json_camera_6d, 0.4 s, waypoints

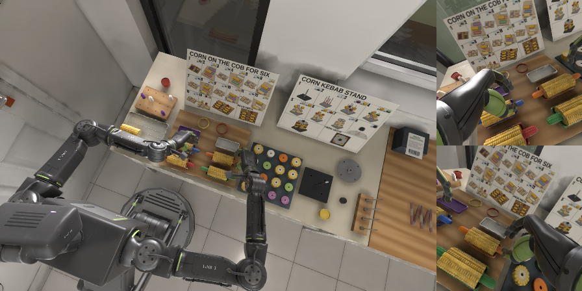R 87 63 1077, -30 10 95, 20 -97 17, 28, tips 14 25 124, 24 68 125, 7 69 125, -10 41 63, -22 39 56. L -117 1 1086, 35 35 87, -34 91 -23, 31, tips 14 -24 125, 23 -69 125, 6 -70 125, -10 -40 61, -22 -40 56. Base. Camera 1159, 0 -26 -96
{"right": {"position": [0.087, 0.063, 1.077], "rotation": [-0.934, -0.239, -0.267, 0.200, -0.966, 0.165], "gripper": 0.028, "thumb": [0.014, 0.025, 0.124], "index": [0.024, 0.068, 0.125], "middle": [0.007, 0.069, 0.125], "ring": [-0.010, 0.041, 0.063], "little": [-0.022, 0.039, 0.056]}, "left": {"position": [-0.117, 0.001, 1.086], "rotation": [0.873, 0.220, -0.435, -0.343, 0.911, -0.228], "gripper": 0.031, "thumb": [0.014, -0.024, 0.125], "index": [0.023, -0.069, 0.125], "middle": [0.006, -0.070, 0.125], "ring": [-0.010, -0.040, 0.061], "little": [-0.022, -0.040, 0.056]}, "base": [0.000, 0.000, 0.000]}

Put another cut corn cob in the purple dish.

{"right": {"position": [0.080, 0.058, 1.074], "rotation": [-1.000, 0.004, 0.007, -0.003, -0.996, 0.084], "gripper": 0.028, "thumb": [0.015, 0.025, 0.124], "index": [0.024, 0.068, 0.126], "middle": [0.007, 0.069, 0.125], "ring": [-0.010, 0.041, 0.065], "little": [-0.021, 0.039, 0.060]}, "left": {"position": [-0.236, -0.036, 1.091], "rotation": [0.907, 0.266, -0.327, -0.349, 0.909, -0.227], "gripper": 0.040, "thumb": [0.015, -0.018, 0.125], "index": [0.023, -0.076, 0.125], "middle": [0.007, -0.076, 0.125], "ring": [-0.010, -0.040, 0.066], "little": [-0.022, -0.039, 0.059]}, "base": [0.000, 0.000, 0.000]}
